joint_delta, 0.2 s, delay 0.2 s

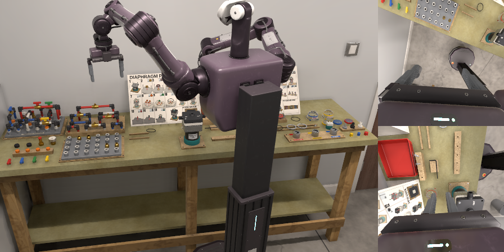R joints 111 21 -119 93 -68 18 85, 504 -92 227, 0 0 -100, -97 24 0, 24. L joints 17 146 -11 107 -84 54 96, 315 466 497, 0 0 -100, 0 -100 0, 110. Torso joints 861. Base. Camera -1135 756 1064, 80 -36 -49, -41 -91 0

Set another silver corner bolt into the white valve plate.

R454530427400560499108500 L500501500498499501498500 T499 B500500500
